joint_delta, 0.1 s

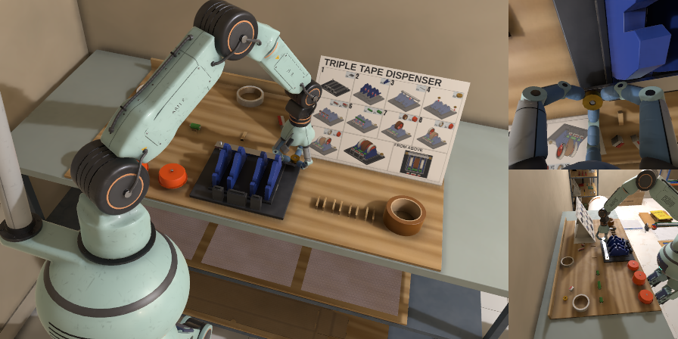R joints 30 43 91 6 39 -85, 460 -275 40, 0 0 -100, 63 78 0, 25, tips 0 -22 132, 18 10 132, -15 10 133. Torso joints 280. Base. Camera -613 -478 1035, 69 21 -69, 32 -95 3

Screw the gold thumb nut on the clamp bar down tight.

R500501498499501771482t500507497i491495495m507495494 B500500500
